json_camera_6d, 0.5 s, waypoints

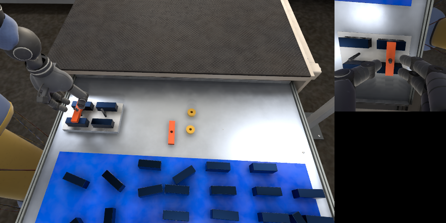R -334 -25 684, 3 50 86, -100 -3 5, 36, tips 0 -30 177, 15 28 178, -15 28 178. Base. Camera 670, -3 -50 -86
{"arm": {"position": [-0.334, -0.025, 0.684], "rotation": [-0.056, 0.864, -0.501, -0.998, -0.035, 0.052], "gripper": 0.036, "thumb": [0.000, -0.030, 0.177], "index": [0.015, 0.028, 0.178], "middle": [-0.015, 0.028, 0.178]}, "base": [0.000, 0.000, 0.000]}

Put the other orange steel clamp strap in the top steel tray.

{"arm": {"position": [-0.333, -0.007, 0.714], "rotation": [-0.056, 0.868, -0.493, -0.998, -0.033, 0.054], "gripper": 0.021, "thumb": [0.000, -0.022, 0.177], "index": [0.015, 0.022, 0.178], "middle": [-0.015, 0.022, 0.178]}, "base": [0.000, 0.000, 0.000]}
